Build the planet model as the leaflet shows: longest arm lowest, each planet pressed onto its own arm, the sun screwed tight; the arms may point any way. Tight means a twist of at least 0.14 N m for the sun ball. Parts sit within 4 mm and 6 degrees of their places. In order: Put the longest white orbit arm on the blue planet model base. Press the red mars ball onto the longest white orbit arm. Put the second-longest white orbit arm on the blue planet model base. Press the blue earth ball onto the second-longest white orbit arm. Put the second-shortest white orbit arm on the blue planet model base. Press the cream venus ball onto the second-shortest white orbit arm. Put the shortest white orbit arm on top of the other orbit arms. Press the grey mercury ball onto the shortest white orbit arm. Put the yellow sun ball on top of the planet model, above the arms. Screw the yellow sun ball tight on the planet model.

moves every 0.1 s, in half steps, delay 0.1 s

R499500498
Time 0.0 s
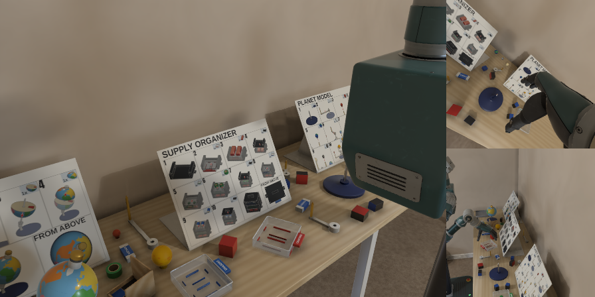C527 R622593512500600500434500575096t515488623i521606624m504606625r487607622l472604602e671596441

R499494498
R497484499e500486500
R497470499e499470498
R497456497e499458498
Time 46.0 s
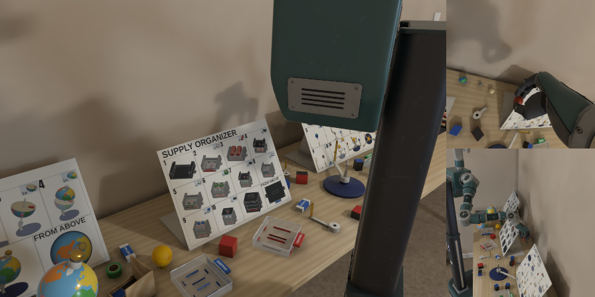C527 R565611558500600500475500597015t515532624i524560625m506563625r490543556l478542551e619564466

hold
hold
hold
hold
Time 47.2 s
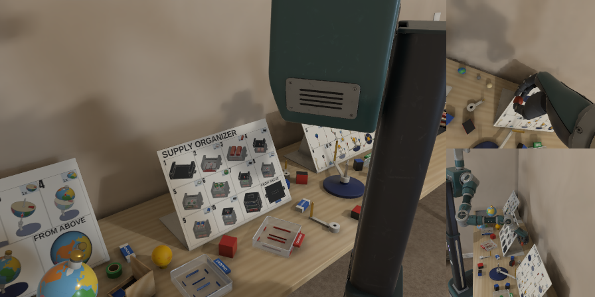C527 R576617560500600500463500593015t515532624i524560625m506563625r490543556l478542551e619566462

R600550505502468499500t501518494i499495498m500489495e503494501
R594552506502468499500i498494498e495500516
R584552507502472499500
R571546507501478497500
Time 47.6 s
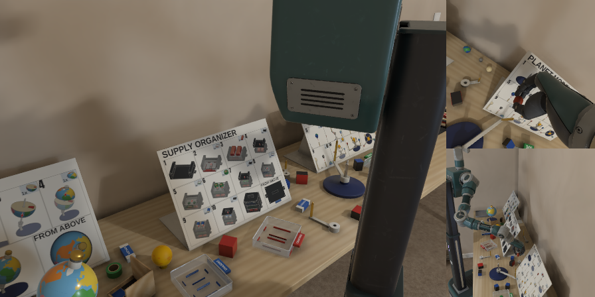C527 R598628561500600500443500582014t515532624i524560625m506563625r490543556l478542551e619566461

R550542505501484497500
R532540501500488500500
R513530500
R501518497499498498500t499512496i500497499m500491496
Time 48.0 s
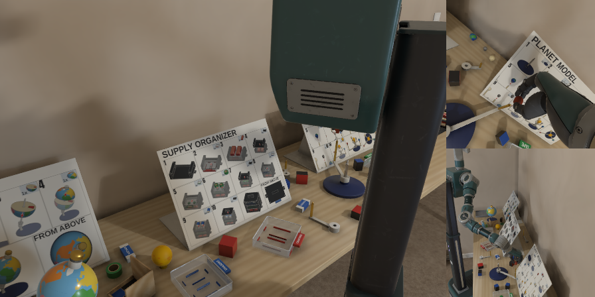C527 R608637562499600500434500575014t515532624i523560625m506562625r490543556l478542551e615568467

R497508497
hold
hold
R497498499
hold
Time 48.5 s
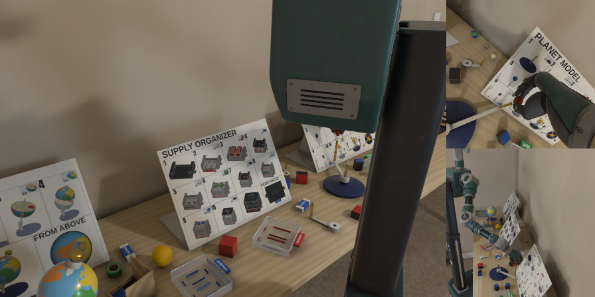C527 R608639562500600500434500575015t515532624i524560625m506563625r490543556l478542551e614569468

hold
hold
R496496499
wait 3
R497506499
R499514498
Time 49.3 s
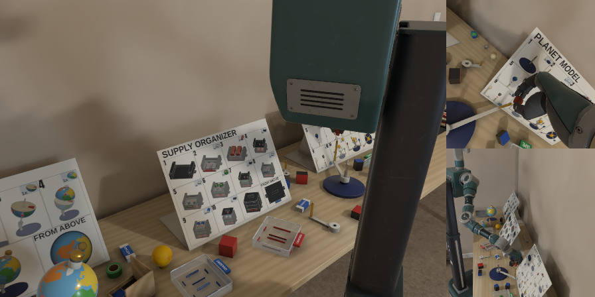C527 R608639562500600500434500575015t515532624i524560625m506563625r490543556l478542551e614569468

R497520499
R497520497
R497516497
R497512497
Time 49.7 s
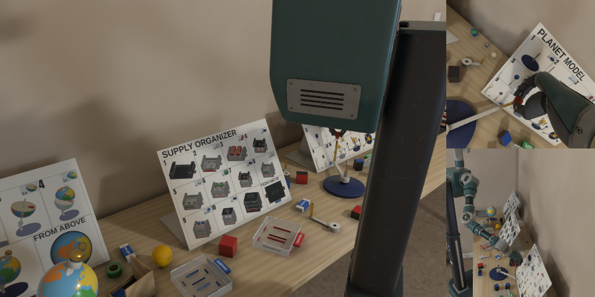C527 R608643562500600500434500575015t515532624i524560625m506563625r490543556l478542551e612571469

R496510499
R497510499
R497510497
R497506497
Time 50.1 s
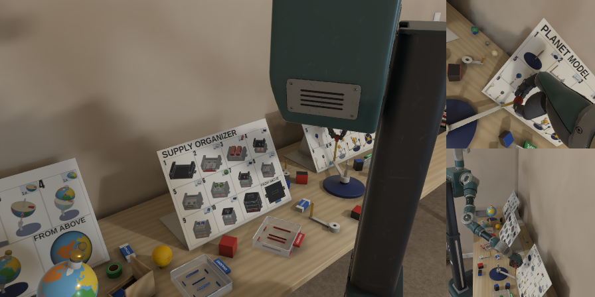C527 R608646562500600500434500575015t515532624i524560625m506563625r490543556l478542551e611572470

Rt500514495m499490496
Rt500516495i499496499m499488495
R499496496t501518494i499494499
R499490496m500487494
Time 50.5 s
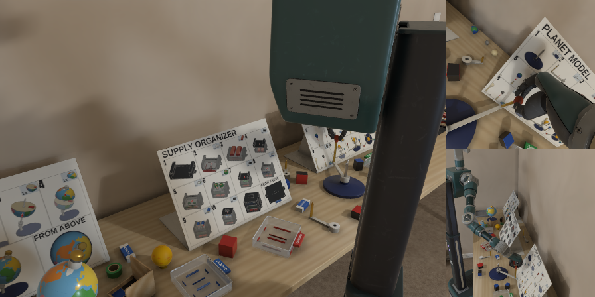C527 R608646563500600500434500575014t514533624i524560625m506563625r490543556l478542551e611572470

R499486496t501514495i499496499m500489495
R497488499t500512496i499498499m500490496
R497492499
hold
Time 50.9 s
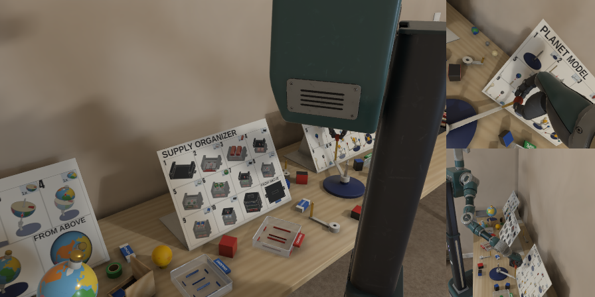C527 R608644562500600500434500575014t515532624i524560625m506563625r490543556l478542551e612571469

Rm500491496
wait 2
R496502499
R498504501t499509497i500498499m500493497
R497504499t500503499i500499500m500498499
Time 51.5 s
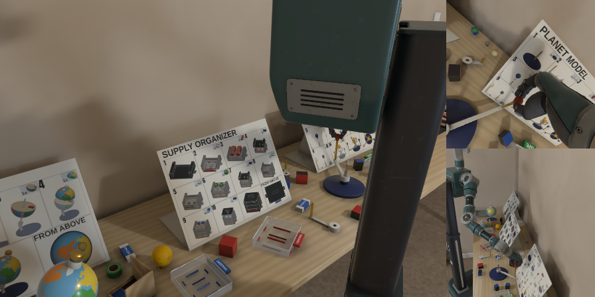C527 R608644562500600500434500575014t515532624i524560625m506563625r490543556l478542551e612571469

Rt500499500i500501500m500501500
R497500497t500499500i500502500m500501500
Rt500498500i500502500m500501500
Rt500498500i500503500m500502500
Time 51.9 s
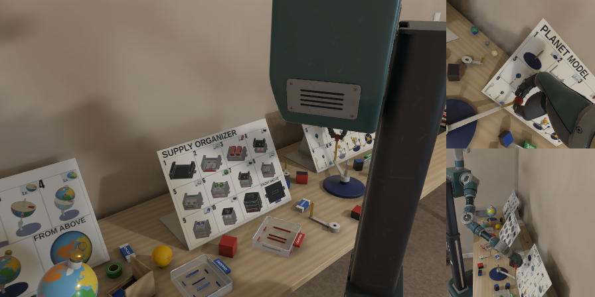C527 R608645562500600500434500575018t515531624i524562625m506565626r490543556l478542551e611572469

Rt500494500i500507500m500505500r500499501l500499501
Rt500491500i500510500m500509499r500499502l501498503
Rm500507500r500498506l501498505
Rm500503500r500499504
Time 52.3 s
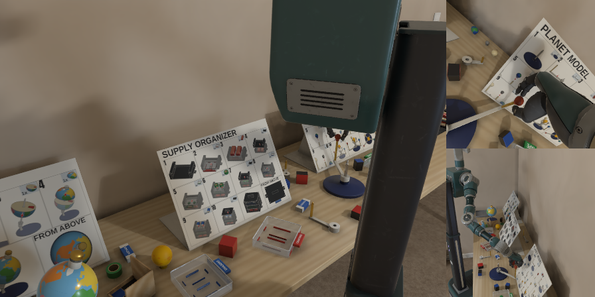C527 R608645562500600500434500575033t515523624i524571625m506572625r490542558l478540553e611572469

R497496499r500499506
R497486499t500499501r500499505l500500502
R495476497r500499503
R488470495500496500500r500500502l500500502
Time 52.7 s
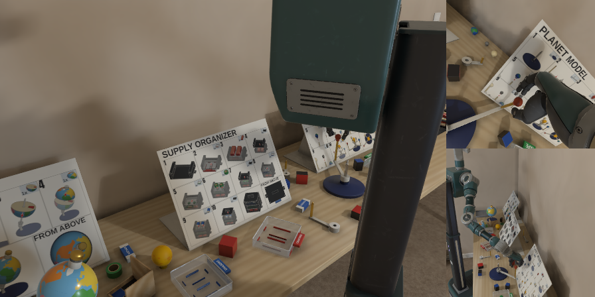C527 R608643563500600500434500575038t515520624i524573625m506573625r490540565l479539557e612571469

R475470495501490497500
R452476494501482497500l500500502
R427482489501474497500
R410484486503468495500
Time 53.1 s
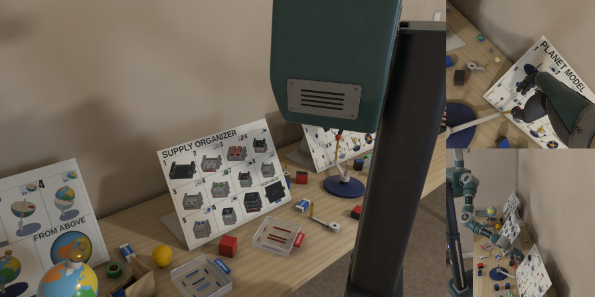C527 R601638562502600501427501568038t515520625i524573625m506573625r490540566l478539559e614570467

R401482485505464494500l501500500e496494514
R399482485503462495500
R401482485503462495500
R401480485505464496500
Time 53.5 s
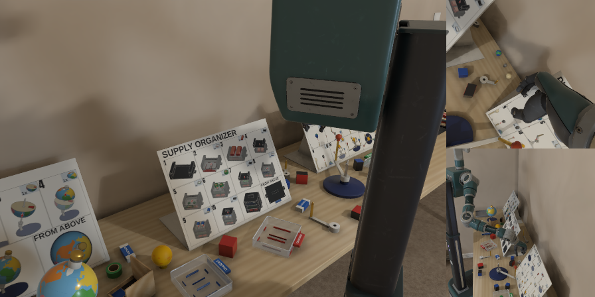C527 R581635559505600504412503547038t515520625i524573625m506573625r490540566l479539559e614569469

R400480481505464496500
R399482479505462496500
R404482480505462496500t500504500i500498500m500497500
R406482479506462498500t500504499i500499500m500499500
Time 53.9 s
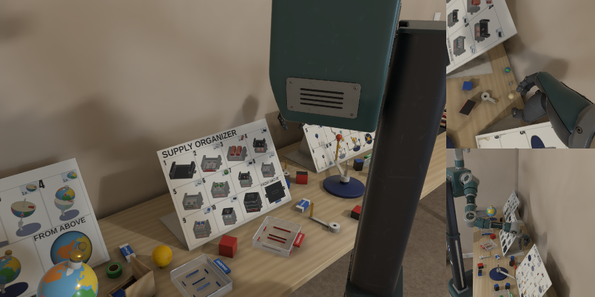C527 R560631555507599510402505521038t515520625i524573625m506573625r490540566l479539559e611568473

R404480475506464498500t501510498i499496500m500496499r500500498l500500499
R403478471506464498500t500501500i500501500m500499500r500499500l500500501
R404478467508464498500t500506499i500497499m500497499r500500499l500500499
R405480465508462500500t500497501i500499501m500500501r500500501l500500501e476490539
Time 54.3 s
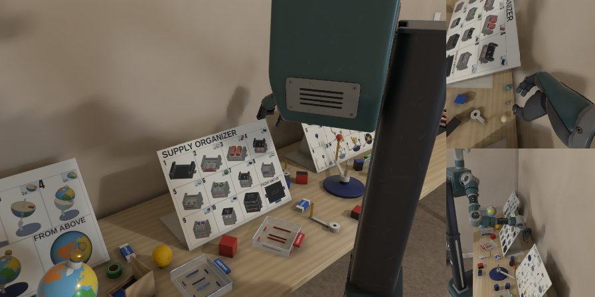C527 R539627551505599516400507494029t515527624i523571625m506570625r490540566l479539559e607568480

R408484461508462500500t500504499i500497500m500498499r500501500l500500499
R412486458506462500500t500496501i500500501m500500501r500500501l500500501
R414490458507464502500
R417494457507464502500i500501500
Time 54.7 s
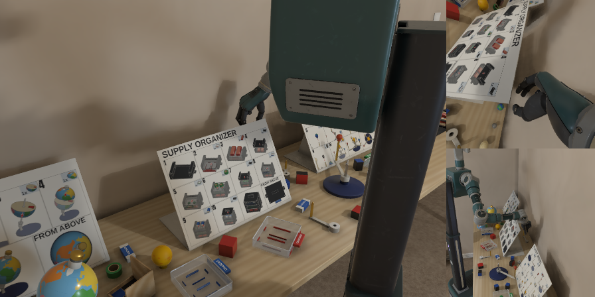C527 R520624543501597523406509466027t515527624i524569626m506569625r490540566l479539559e602566488

R419500456507462502500
R419506456507462502500
R419512456507464502500
R421514454508464504500
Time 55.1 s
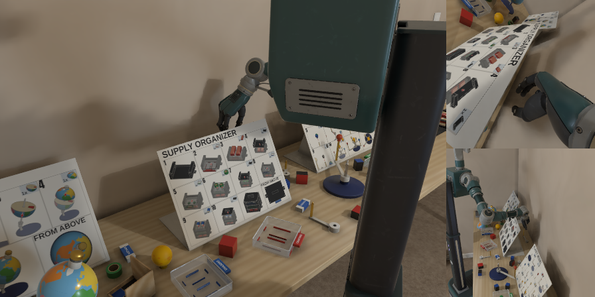C527 R501624534493596527419511443030t515524625i524569625m506569626r490540566l478539560e593566494

R423518453506462505500
R425522454506462505500
R428524457506464505500
R428528457504464505500
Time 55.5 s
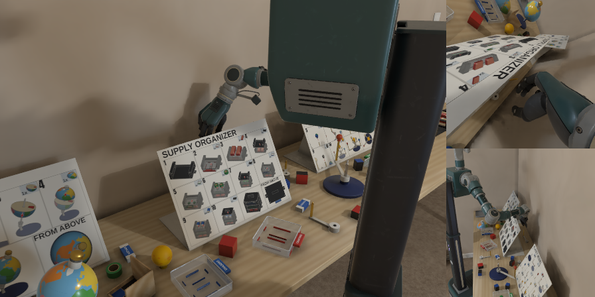C527 R484629525483594529437512423030t515524625i524569625m506569626r490540566l478539560e580571498

R426530458504462505500
R426532458506462505500
R429536459506464505500
R434538462504466505500
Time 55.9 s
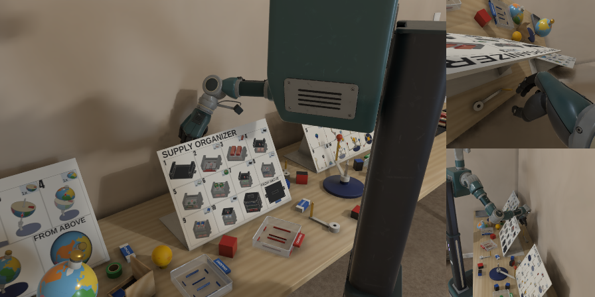C527 R468636517473593526461514409030t515524625i524569625m506569626r490540566l478539560e564578497

R441540466502468506500
R453540471501472504500
R463538476503478503500
R478530484503488501500
